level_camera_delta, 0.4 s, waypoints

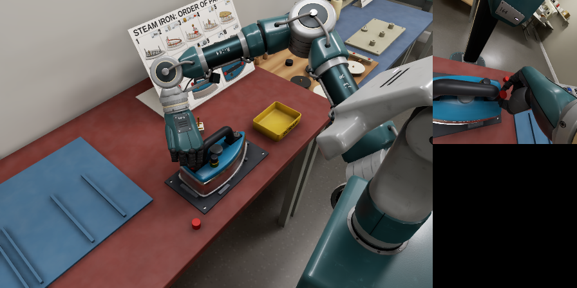R -56 603 514, 0 100 0, 34 0 -94, 6, tips 13 32 124, 17 61 126, 7 45 69, -10 42 62, -21 41 56. Base. Camera 707, 0 72 69, 100 0 0

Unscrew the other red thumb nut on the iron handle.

R500500500500500500504t499496500i501503499m500500499r500500500l499500500 B500500500
